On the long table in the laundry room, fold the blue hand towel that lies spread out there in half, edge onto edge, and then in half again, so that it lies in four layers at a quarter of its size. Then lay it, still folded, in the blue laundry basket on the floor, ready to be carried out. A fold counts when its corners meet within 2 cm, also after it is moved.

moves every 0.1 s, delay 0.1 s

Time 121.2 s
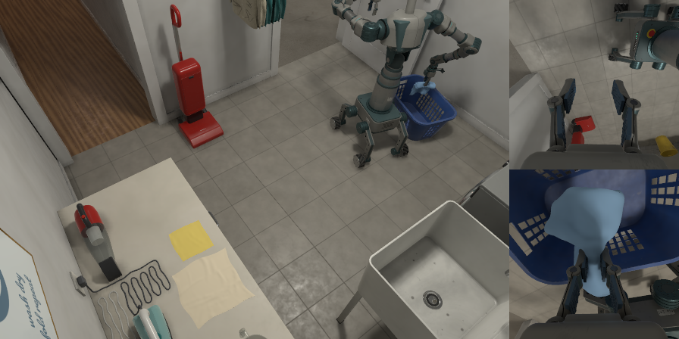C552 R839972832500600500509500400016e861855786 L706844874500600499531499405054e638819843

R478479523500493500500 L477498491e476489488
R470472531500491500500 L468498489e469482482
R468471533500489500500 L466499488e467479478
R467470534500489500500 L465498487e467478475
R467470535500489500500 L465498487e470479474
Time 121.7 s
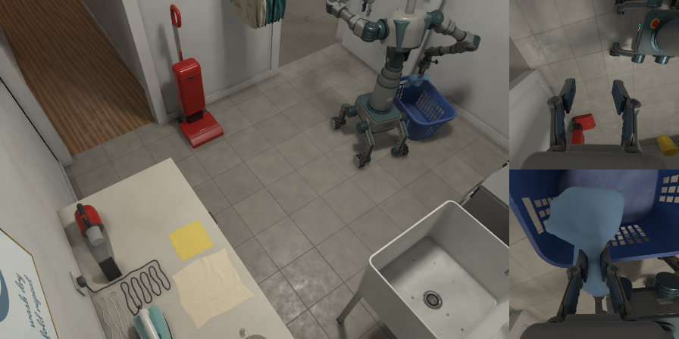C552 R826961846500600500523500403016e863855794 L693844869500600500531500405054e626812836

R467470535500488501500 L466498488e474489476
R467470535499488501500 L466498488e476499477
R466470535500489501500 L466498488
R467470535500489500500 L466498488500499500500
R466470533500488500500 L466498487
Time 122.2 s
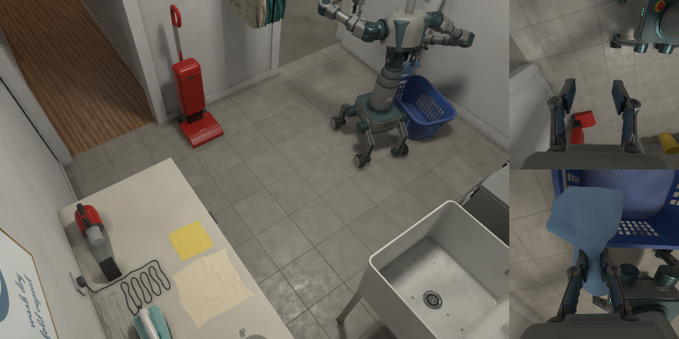C552 R808945865500600500541500409016e861859810 L675844863500600500531499405054e610808821

R466469532500488500500 L466498487
R465467529500488501500 L466498488
R463466527500488501500e476519530 L466499488
R462466524500487500500e473519531 L467499488
R461465521501486500500e471516533 L467499488
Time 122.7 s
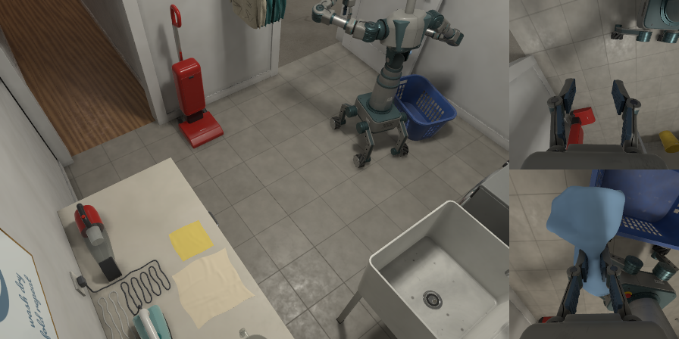C552 R789929881500600500558500419016e851868826 L657844857501600499531499405054e600810807

R460463517500484500500e471513534 L468499488
R459462514500483501500e472504539 L468498489
R459462512500483501500e476491544 L469498489
R459462509500484500500e477481547 L470499489
R460461507500484500500e476477546 L471499489
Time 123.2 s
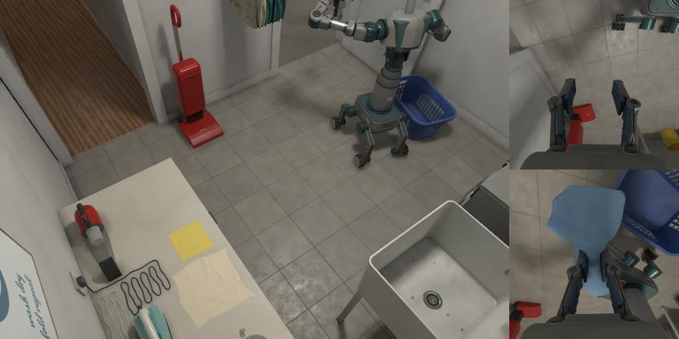C552 R768910889500600500579500438015e837871846 L640844851501600499531499405054e593812792

R460461505500484501500e474475544 L471499489
R459461505499484501500e472472542 L472498490
R459461505499484501500e469468540 L473498490
R459461506500484501500e467464537 L475498491
R459461505500483501500e466461534 L476499491
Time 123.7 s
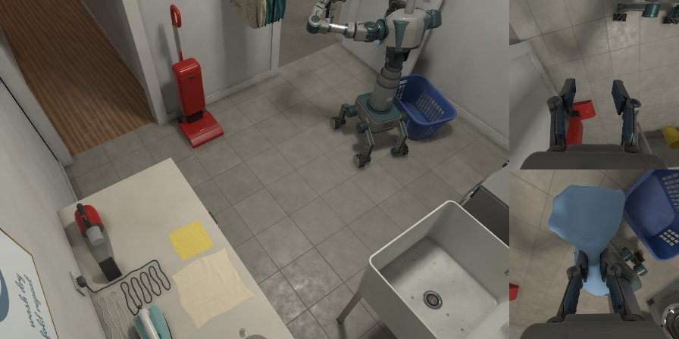C552 R746890892501600500593499462015e822857869 L624844846501600499531499405054e590813779

R459461503500483501500e465458530 L477498491
R458462501500482501500e464455526 L477498491
R458463498500482501500e462453522 L478498492
R458464495500483501500e460457516 L479499492
R457465493500486501500e459461511 L481498493
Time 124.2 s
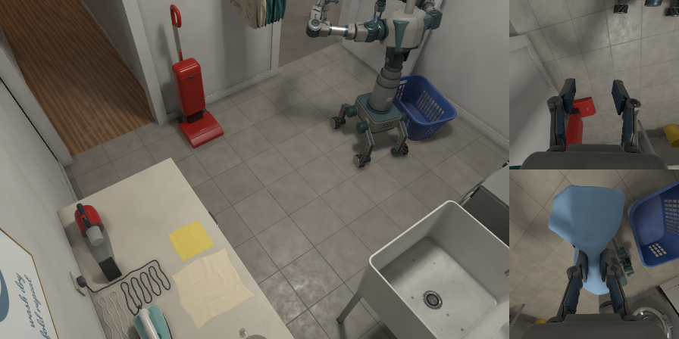C552 R723871892501600500600499491015e803834884 L612844842501600499531499405054e589814770

R456466489500489501500e457466507 L484497493
R456469486500490501500e456466503 L487498494
R457470484500489501500e455471499 L490498496
R457471481501489501500 L493498497
R457473478501489501500 L495498497
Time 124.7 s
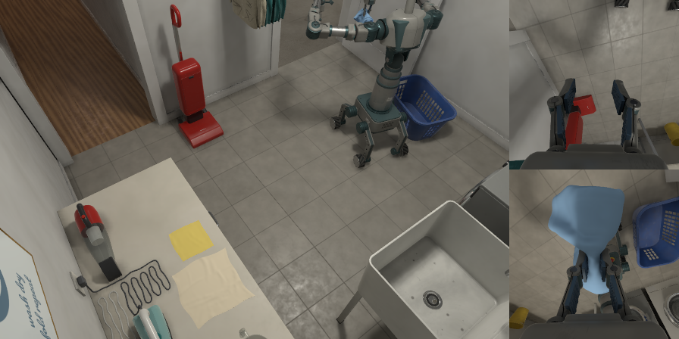C552 R699854886501600500599499511015e780814887 L603844839501600499531499405054e589814765

R457474477500489501500e453474489 L496498498
R458474478500489501500e456472486 L497498498
R462476480500490501500 L498498498
R469481483500492501500 L498498498
R483488490500495501500
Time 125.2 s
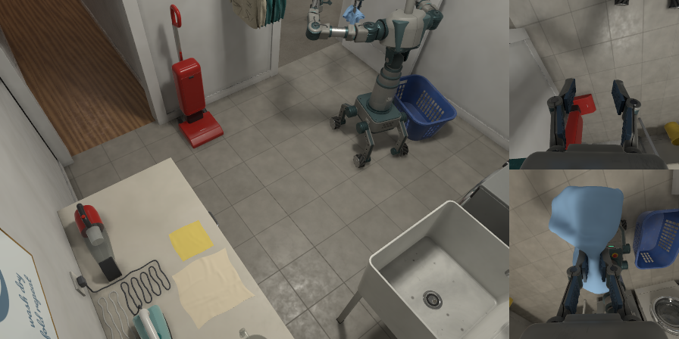C552 R676842874501600500596499528015e757802881 L601844838501600499531499405054e589815764

hold
hold
R503499500500498500500
hold
hold
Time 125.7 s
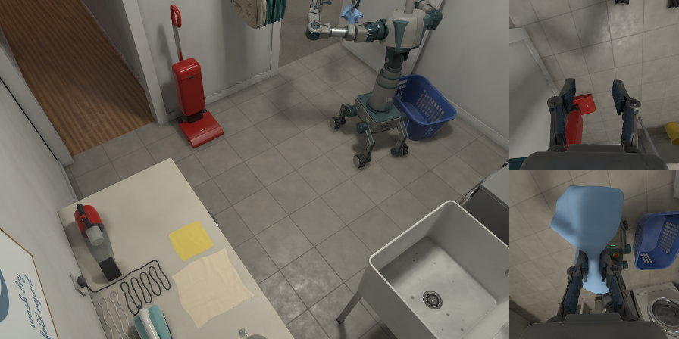C552 R673840873500600500595500530015e752801879 L601844838501600499531499405054e589815764

hold
hold
R502499499500498500500 L502498500
L503498500
R502498499
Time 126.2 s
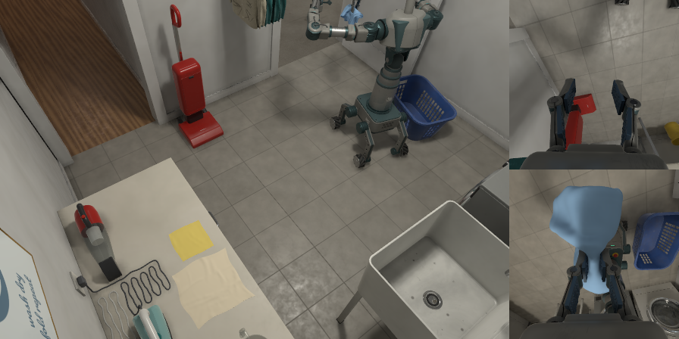C552 R673840873500600500595500531015e752801879 L601844839501600499531499405054e589814764

R502498499
hold
hold
B500501501
B501504505
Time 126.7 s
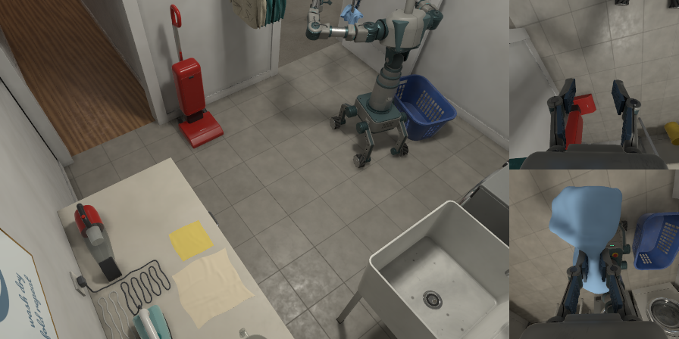C552 R674840873500600500595500531015e752801879 L601844839501600499531499405054e589814764

B502510511
B504518519
L498500498501500500500 B505525527
B507532534
B508538541
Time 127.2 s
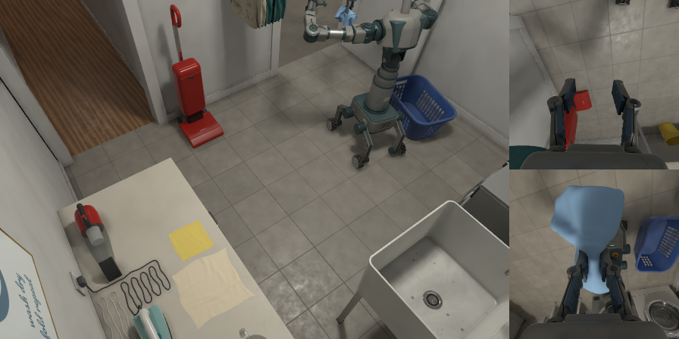C552 R659840868500600500593500537015e739801879 L589844829500600500538500407054e582815755

B509543547
B509548553
B509553559
B510558564
B511562569
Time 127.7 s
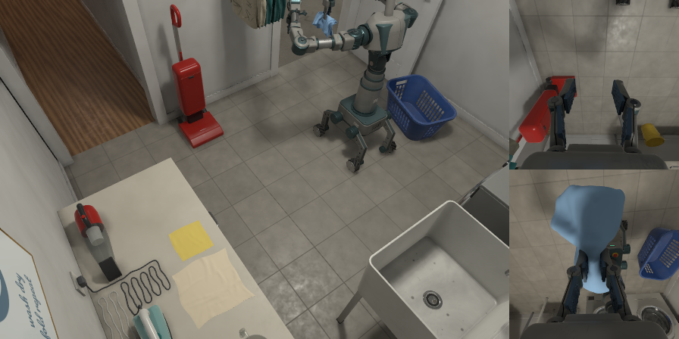C552 R616840847500600500584500554015e695801873 L555844795500600500555500416054e564815723

B511565572
B511568575
B512570577
B512572579
B512573580
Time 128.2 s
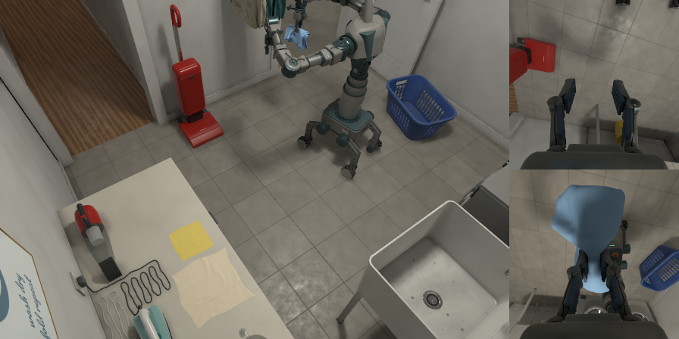C552 R563840803501600500566500575015e633801851 L519844736500600500576500434054e548815671

B511573580
B511572580
B512571579
B512569576
B511567573
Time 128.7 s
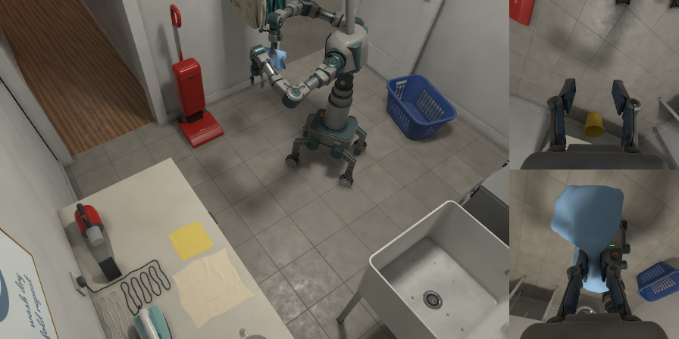C552 R522840741501600501541499591015e575801809 L499844665500600501591500460054e547815611

B510564570
B510560566
B510556562
B510551557
B509546551
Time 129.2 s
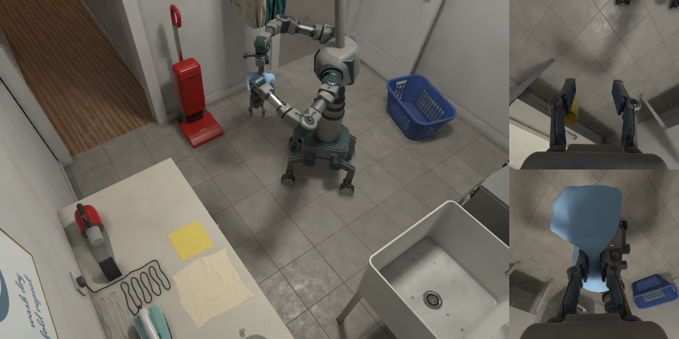C552 R504840683500600501517499599015e538801760 L500844603500600501599500483054e560814561

B508540544
B506534538
B505528531
B505521524
B504514516
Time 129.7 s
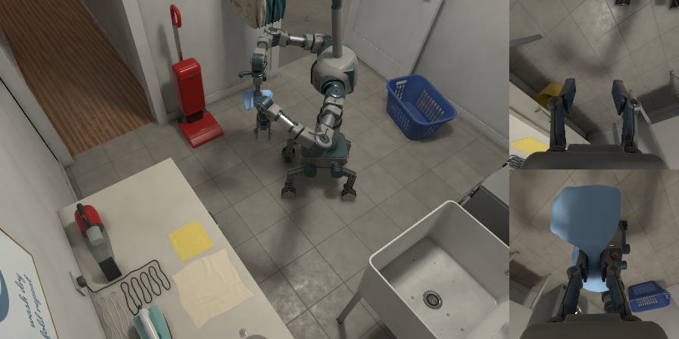C552 R500840647500600501502499600015e521801727 L508844567500600501600500498054e574814533

B502507509
B501503503
B505501503
B512503505
B519505508
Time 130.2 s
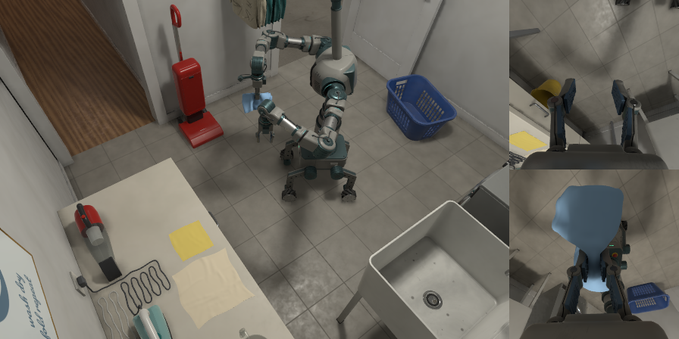C552 R499840642500600500500500600015e517801719 L510843562500600500600500501054e576814527

B525508511
B530509514
B536511517
B542512519
B547513522
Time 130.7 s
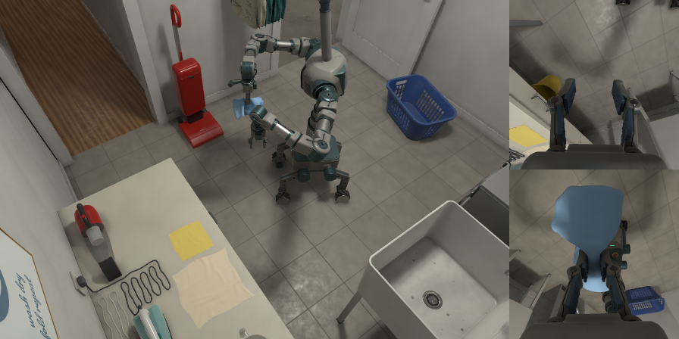C552 R485840630500600500495500600015e501801709 L499844551500600500600500506054e570815521

B551514524
B555515526
B559517528
B562518530
B565520531
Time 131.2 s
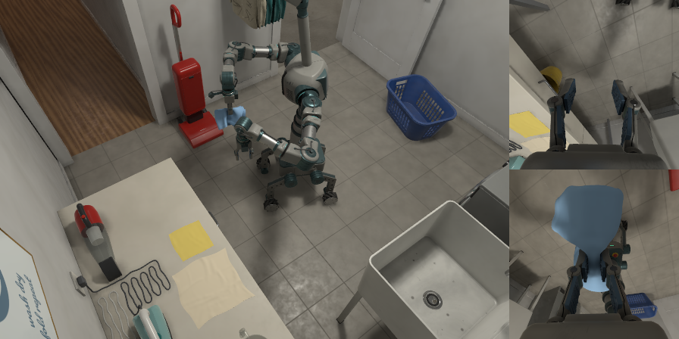C552 R460840609500600500485500599015e470801690 L482844532500600500599500515054e556815509

B568520532
B570521532
B571521533
B571521534
B571521534
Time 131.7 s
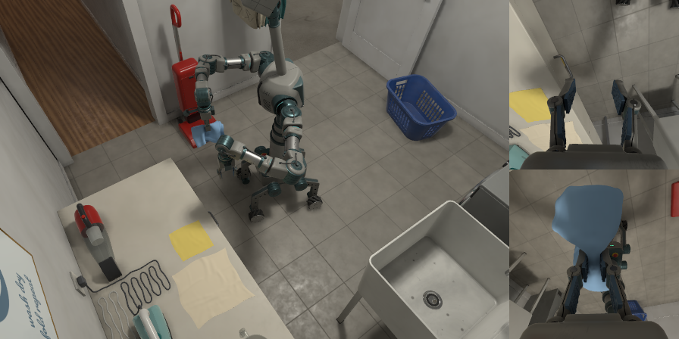C552 R431840578500600501473500596015e433801660 L463844504500600500596500527054e539815491

B571521533
B570521533
B568520533
B566520532
B563519530
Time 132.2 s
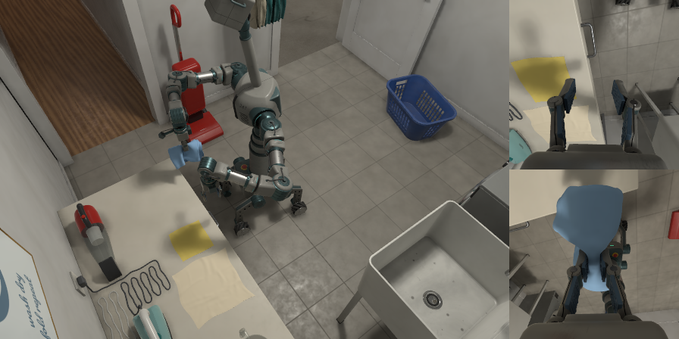C552 R407840543500600501462500592015e398801625 L447844474500600500592500539054e525815470

B560518528
B557517526
B553515525
B547513523
B543512520
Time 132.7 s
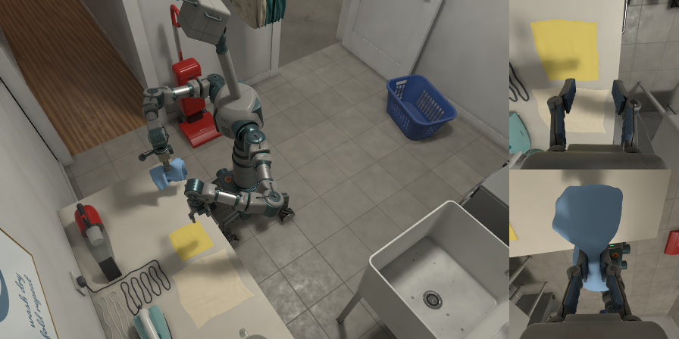C552 R390840513500600501452499588015e372801592 L437844448500600501588500548054e514815451

B538511518
B532509515
B526507512
B520506510
B514504507
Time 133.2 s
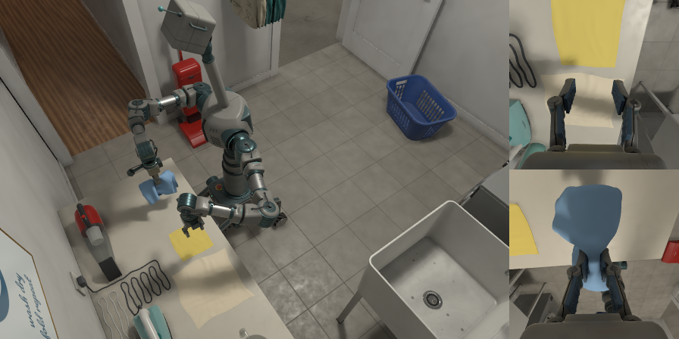C552 R382840494500600501447499585015e358801571 L433844432500600501585500553054e509814439

B508502504
hold
hold
hold
hold
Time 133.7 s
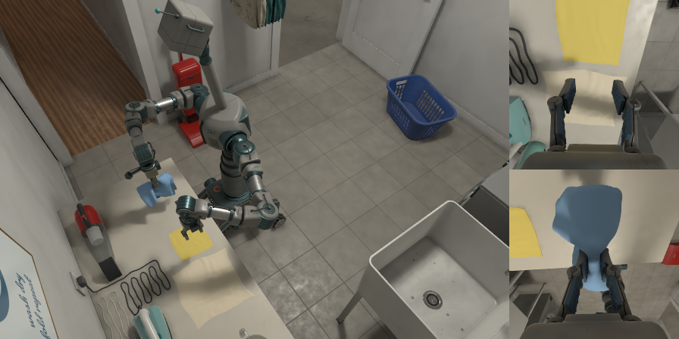C552 R381840492500600500446500584015e355801566 L432844430500600500584500554054e508814437

hold
hold
hold
hold
hold
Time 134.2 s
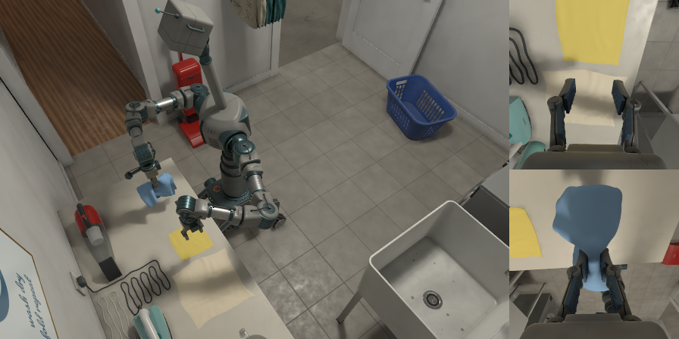C552 R381840492500600501446500584015e355801566 L432844430500600500584500554054e508815437

hold
hold
hold
hold
hold
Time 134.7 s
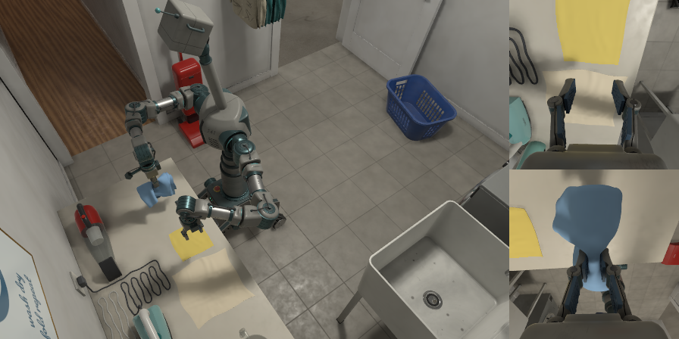C552 R381840492500600501446500584015e355801566 L432844430500600500584500554054e508815437

hold
hold
R500510490
R500521479
R499528474
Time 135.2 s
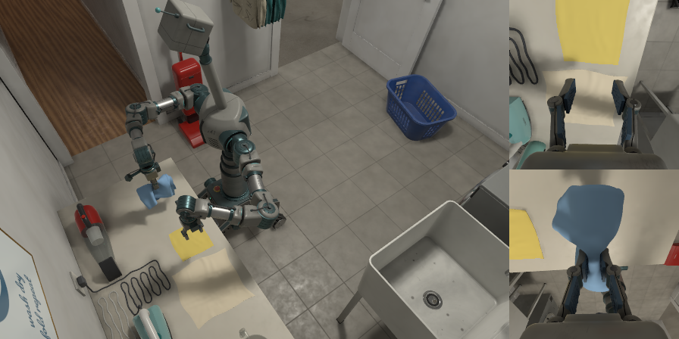C552 R381843489500600501446499584015e356802565 L432844430500600500584500554054e508814437

R498528475
R495531487
R491533500
R486531514
R485528523499498500500
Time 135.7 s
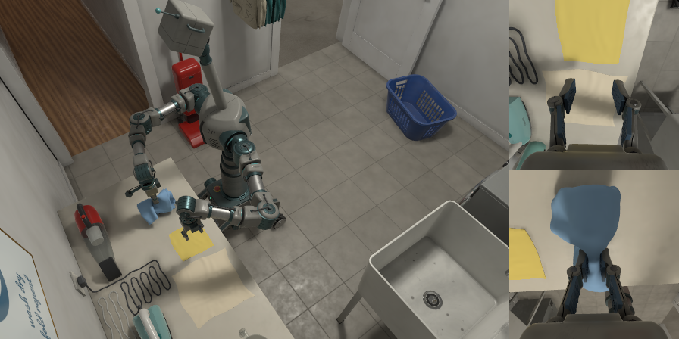C552 R378861481500600501446499584015e360811559 L432844430500600500584500554054e508815437

R484526527
R485524527
R488520523
R491515517500501500516
R493508513
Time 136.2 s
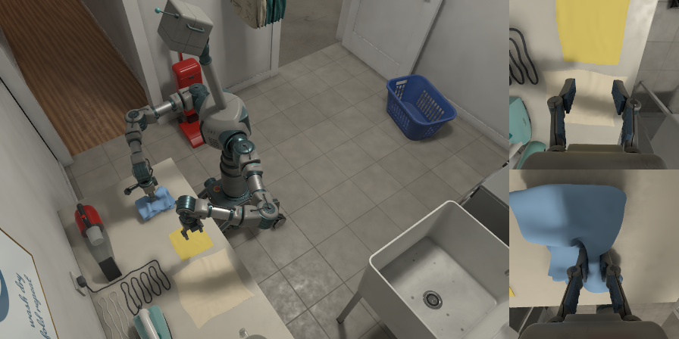C552 R370874493500600500446500584019e350818571 L432844430500600500584500554054e508814437

R494502510500500500526
R495500510
R495501510501499500530
R494502511
R495500510500500500500
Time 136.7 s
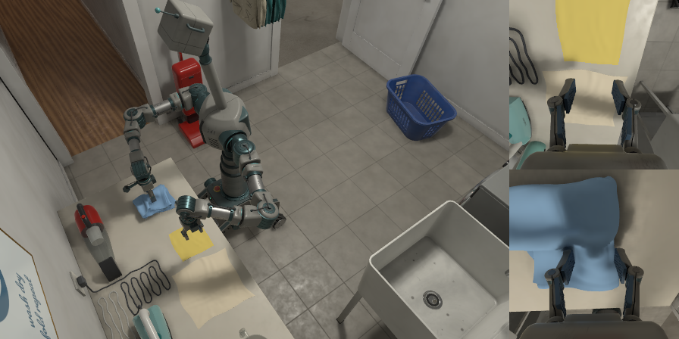C552 R366876498500600500446500584067e347820576 L432844430500600500584500554054e508815437

R497490506
R500478502
R508468499
R517466495500500500496
R528474491
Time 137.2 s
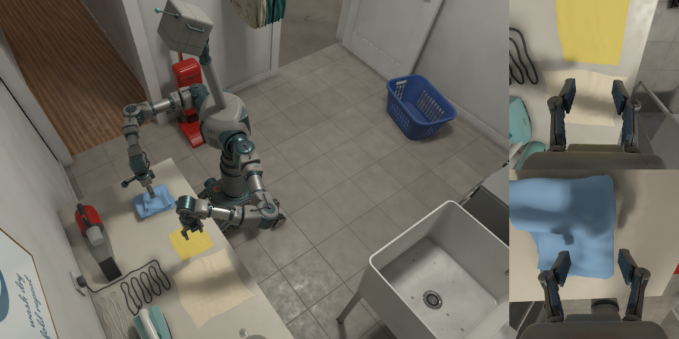C552 R367867499500600500446500584070e346816578 L432844430500600500584500554054e508815437

R537485487500500500493
R542493485
R542497485
R537498488
R529498491
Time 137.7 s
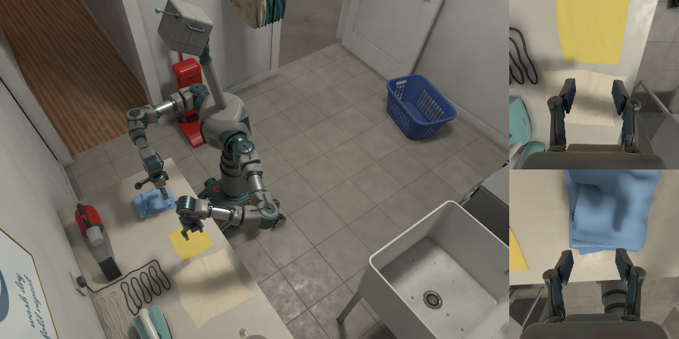C552 R387862492500600500446500584062e353812566 L432844430500600500584500554054e508815437

R516498496
R506499500500500500497
hold
hold
hold
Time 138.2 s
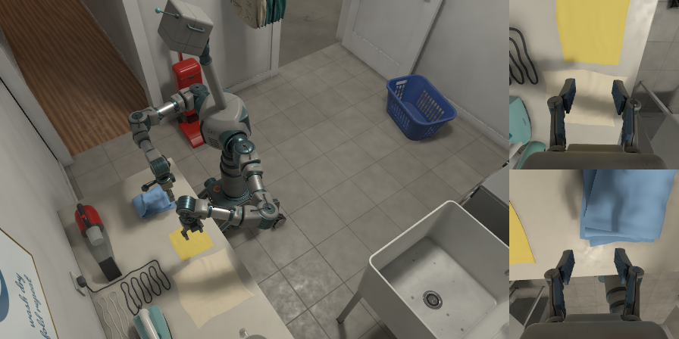C552 R393862490499600500446499584059e357812561 L432844430500600500584500554054e508815437

R500498501
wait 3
R490507495500504500492
R480517488500508499483
R475524486499510499500
R477525487499509500500
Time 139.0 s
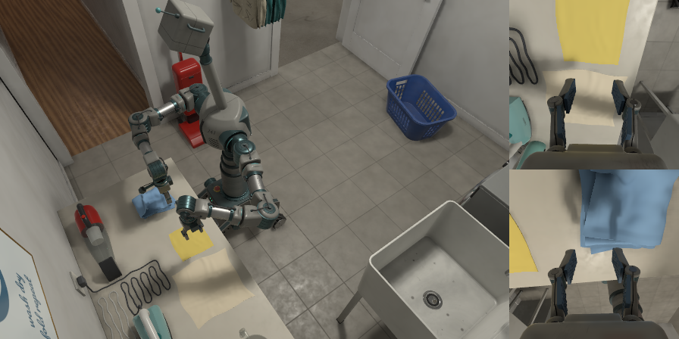C552 R389865487500600501451500587045e358814561 L432844430500600500584500554054e508814437

R486524492
R496519497499502501500
R500510501
R500502502
hold
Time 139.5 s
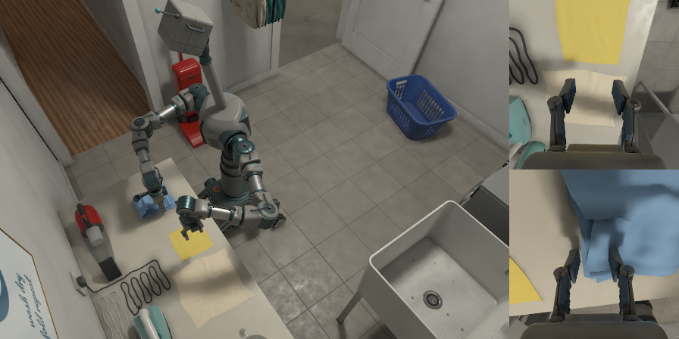C552 R383877483500600500459500591042e359820560 L432844430500600500584500554054e508815437

hold
R500498503500500500491
R499498505500500500479
R498497507
R498497507500500500479
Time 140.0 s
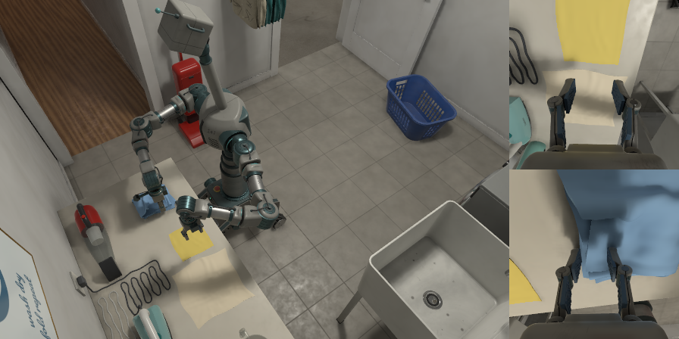C552 R382877484500600500459500591032e358820561 L432844430500600500584500554054e508814437

R498498507
R498499507500500500493
R498499507500500500495
R498498505
R499498503
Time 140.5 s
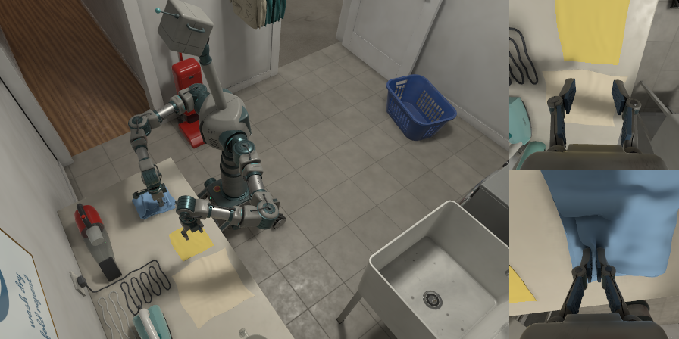C552 R381876487500600500459500591005e356820563 L432844430500600500584500554054e508815437

hold
R500499502500500500490
hold
hold
R500495503 L499499505500496500500
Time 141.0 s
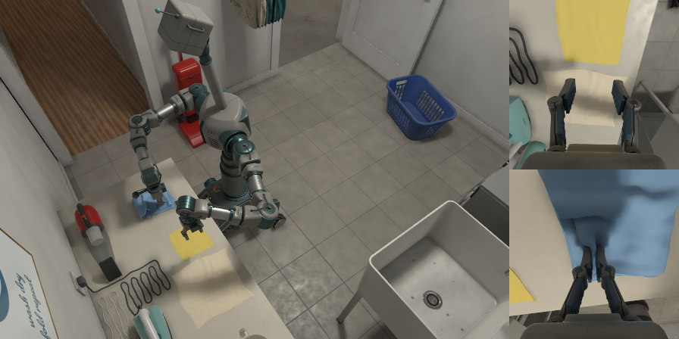C552 R381876487500600500459500591004e355820564 L432844430500600500584500554054e508815437

R499490505 L496500509500491500496
R498486508 L493500514500487500500
R497483509 L492501516500484500494
R496482510 L491501518500482500500
R496482511 L491502518500482500500
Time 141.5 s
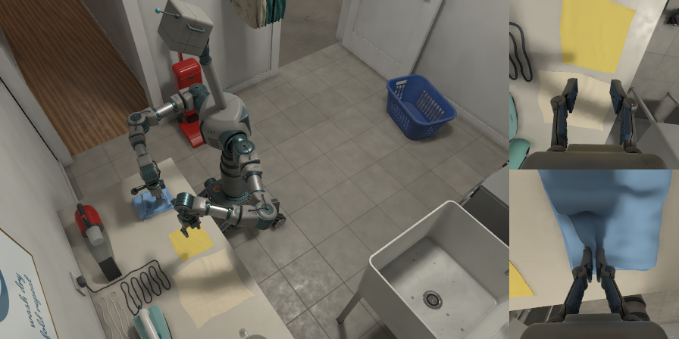C552 R380872490500600500459500591004e353817566 L430845435500600500573500568047e506815436

R496483512 L490502520500483500500
R496484513 L489503521500482500497
R495486514500499500500 L488503522500482500500
R495487514 L487504522500482500500
R495488514500498500500 L487505523500482500500
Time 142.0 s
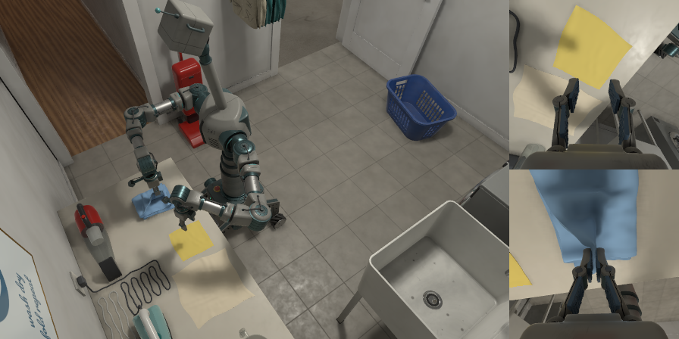C552 R377864496500600500459500591004e350813571 L424847445500600500547500588044e500815435

R495489515500498500500 L487505524501482500500
R495490517500498499500 L486505525501482500500e482499498
R494491517500498499500 L485506526500483500497
R494491517500497500500 L485506527500482500500
R494492517500497500500 L485507527500482501500
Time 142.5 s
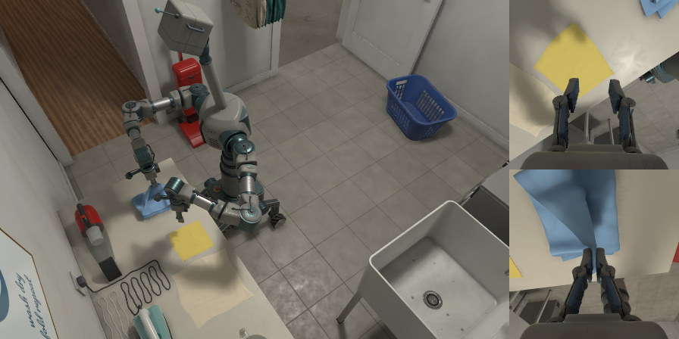C552 R374859503500600500456501590004e346811579 L416851457500600500516500599042e490815434

R494493517500497500500 L485507526500482501500
R495494517 L485508525500482500500
R494495519500498500500 L483511529501483500500
R492496523500497500500 L480515535501484500500e466504504
R490498525500496500500 L477518539500484500500e461505506
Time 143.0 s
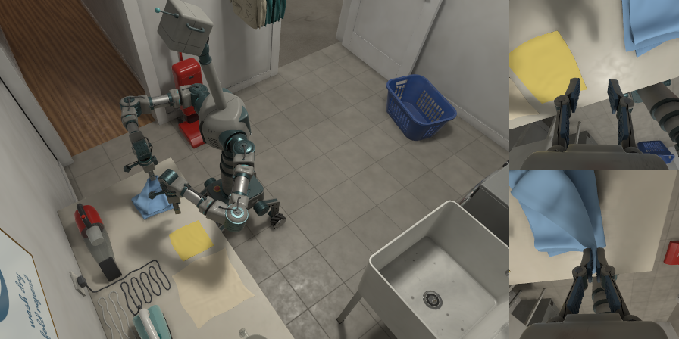C552 R371856512500600499452501588004e342810587 L408856471500600500483500598041e476816434

R490501525500497500500 L475520540500485501500e457508510
R491502523500497500500 L478520536500486501500
R492502520 L481517531500488500500
R496501513501498500500 L489510520500492500500
R499500505 L496503509
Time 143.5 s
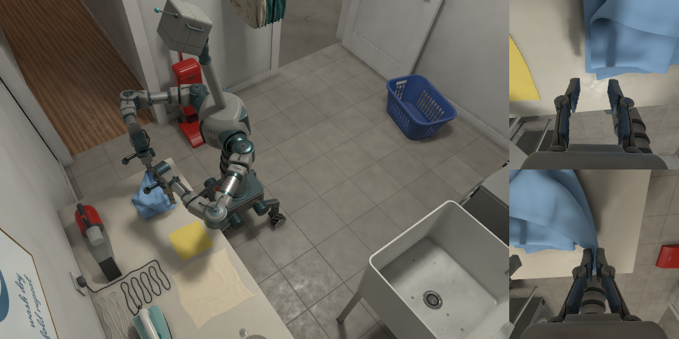C552 R365857524500600499448501585004e338811599 L395867489501600499457501590041e456820439

L501499502501499501500
R501498500 L501499500
hold
hold
hold
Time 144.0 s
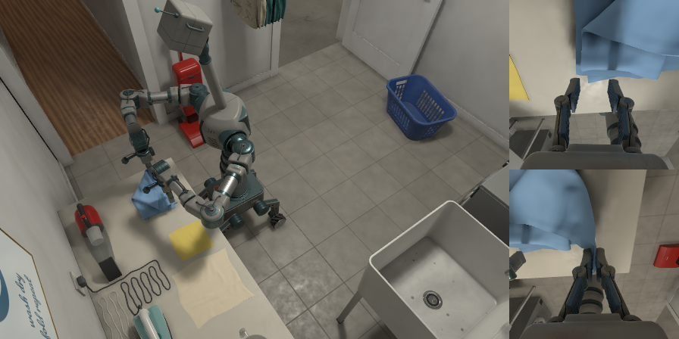C552 R365857525500600500447500585004e338811600 L394869491500600500454500589041e454821439

L503501502500500500492
L506507504
L509514506500499500500
L509518506499498500500
L508518505
L505517504
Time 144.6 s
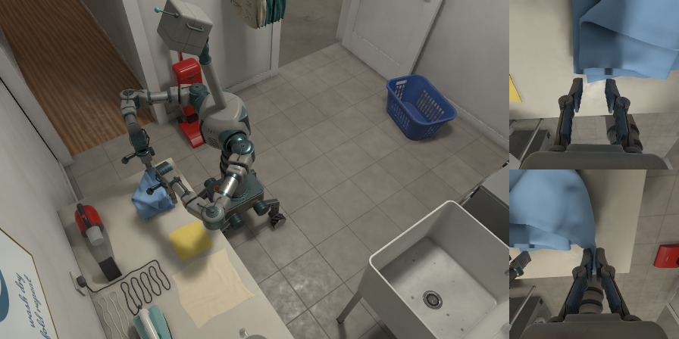C552 R365857525500600500447500585004e338811600 L397874493500600500453500588033e455824439

L503513503
L502506501
L501501501
L500501501
L500501501
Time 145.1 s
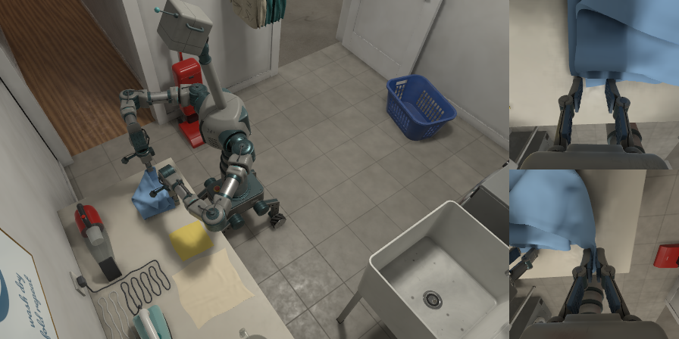C552 R365857525500600500447500585004e338811600 L399880494500600500453500588033e456827439

L500501501
L500502502500500500494
L499501503
L499501505500500500490
L498501505500499500490
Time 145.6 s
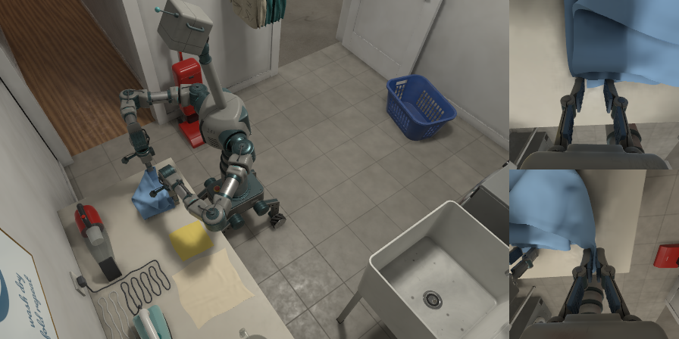C552 R365857525500600500447500585004e338811600 L398881495500600500453500588027e456828439

L498501505500499500490
L499501505500500499491
L499501505500500499494
L498501505
L499501505
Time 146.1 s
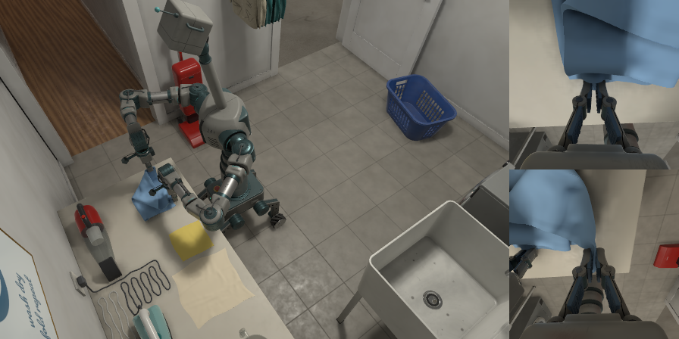C552 R365857525500600500447500585004e338811600 L397881497500600500452500588005e453828440

hold
hold
hold
R503495504 L505492502
R506491507 L510482502
